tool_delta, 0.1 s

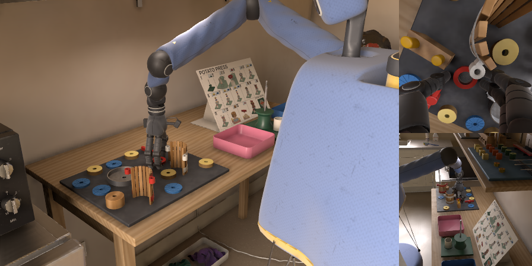R -150 608 1264, 0 100 0, -20 0 -98, 66, tips 0 -45 176, 15 43 178, -15 43 178. Base. Camera 645, 0 37 93, 100 0 0

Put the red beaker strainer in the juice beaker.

R500500500500500500491t500505500i500495500m500495500
